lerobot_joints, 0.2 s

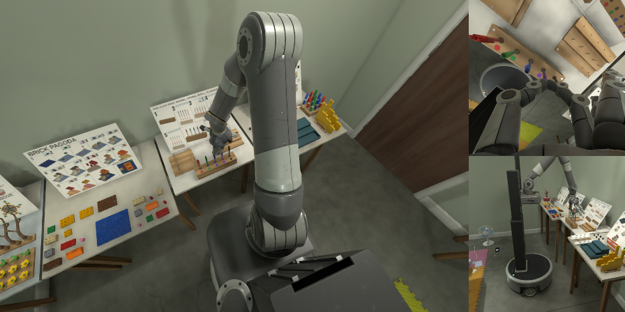R joints 13 37 18 121 -44 24 78, 538 14 947, 12 -3 -99, 67 -74 10, 0, tips 0 -9 175, 30 109 170, 0 6 177, -30 107 170. Torso joints 886. Base. Head -20 58. Camera 3 133 1741, 50 -18 -85, -34 -94 0
{"j1.pos": 13.1, "j2.pos": 36.6, "j3.pos": 18.2, "j4.pos": 121.5, "j5.pos": -44.1, "j6.pos": 23.9, "j7.pos": 78.3, "grip.pos": 0, "thumb_x.pos": 0.0, "thumb_y.pos": -9.3, "thumb_z.pos": 174.5, "index_x.pos": 30.3, "index_y.pos": 109.0, "index_z.pos": 169.5, "middle_x.pos": 0.0, "middle_y.pos": 5.9, "middle_z.pos": 176.9, "ring_x.pos": -30.3, "ring_y.pos": 107.4, "ring_z.pos": 169.8, "t1.pos": 886.5, "forward.pos": 0.0, "left.pos": 0.0, "turn_left.pos": 0.0, "pan.pos": -19.9, "tilt.pos": 58.0}

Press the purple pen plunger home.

{"j1.pos": 12.7, "j2.pos": 37.4, "j3.pos": 18.0, "j4.pos": 121.4, "j5.pos": -46.2, "j6.pos": 24.0, "j7.pos": 80.9, "grip.pos": 0, "thumb_x.pos": 0.0, "thumb_y.pos": 6.7, "thumb_z.pos": 166.5, "index_x.pos": 30.3, "index_y.pos": 108.0, "index_z.pos": 169.6, "middle_x.pos": 0.0, "middle_y.pos": -20.1, "middle_z.pos": 162.9, "ring_x.pos": -30.3, "ring_y.pos": 100.4, "ring_z.pos": 173.8, "t1.pos": 884.5, "forward.pos": 0.0, "left.pos": 0.0, "turn_left.pos": 0.0, "pan.pos": -19.9, "tilt.pos": 58.0}
